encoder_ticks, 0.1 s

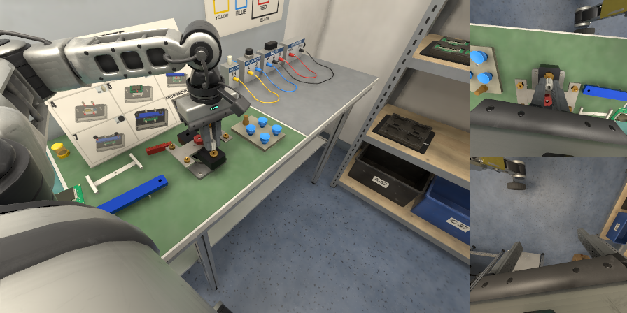R joints -5 122 7 114 -60 78 -79, 351 -370 206, 0 0 -100, 97 24 0, 110. L joints 78 73 -75 122 -91 95 -60, 360 303 104, 0 0 -100, -95 31 0, 14. Torso joints 400. Base. Head 36 46. Camera 105 48 425, 56 41 -72, 59 -80 0
1989,3438,2132,3344,1369,2941,1147,110,2935,2882,1198,3433,1011,3130,1364,14,400,0,0,2048,2462,2570

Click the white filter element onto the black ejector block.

1988,3438,2133,3344,1369,2940,1147,110,2929,2880,1195,3437,1004,3123,1370,0,400,0,0,2048,2461,2570
